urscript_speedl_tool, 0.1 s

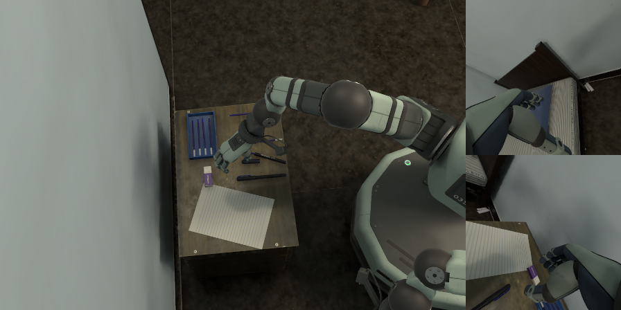R -54 1160 505, 0 100 -1, -91 0 -43, 45, tips 13 12 105, 18 69 105, 3 70 105, -10 71 102. L 185 1042 50, 0 100 0, 65 0 76, 81, tips 13 10 103, 18 -89 104, 3 -89 105, -11 -90 102. Camera 1677, -5 91 42, 100 5 0

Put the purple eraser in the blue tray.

speedl(in_tool([-0.075, 0.134, 0.134, -0.01, 0.00, 0.54]), a=5) # right
rq_move(150) # right
set_thumb([-0.008, -0.210, 0.039]) # right
set_index([0.000, 0.111, 0.013]) # right
set_middle([0.000, 0.041, 0.010]) # right
set_ring([0.000, 0.000, 0.000]) # right
speedl(in_tool([0.000, 0.000, 0.000, 0.00, 0.00, 0.00]), a=5) # left
rq_move(0) # left
set_thumb([0.000, 0.000, 0.000]) # left
set_index([0.000, 0.000, 0.000]) # left
set_middle([0.000, 0.000, 0.000]) # left
set_ring([0.000, 0.000, 0.000]) # left
